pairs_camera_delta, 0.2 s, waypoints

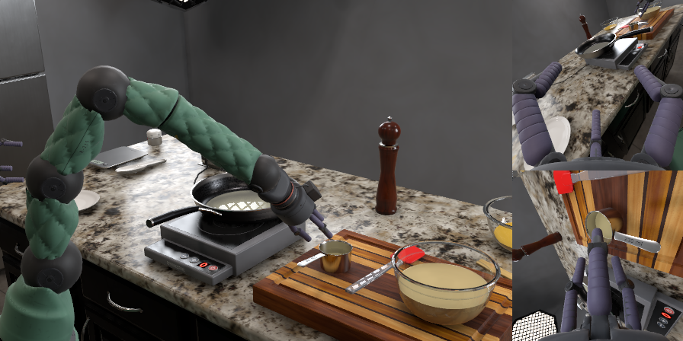R 142 136 1414, 54 53 65, -15 82 -55, 50. L -643 -17 1673, 100 2 5, 4 20 -98, 102. Camera 784, -3 -94 -34

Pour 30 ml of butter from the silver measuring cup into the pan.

R: position x=-1 y=+0 z=+0 rotation rx=+0.0 ry=+0.0 rz=+0.0 | L: position x=+0 y=+0 z=+0 rotation rx=+0.1 ry=+0.0 rz=+0.0
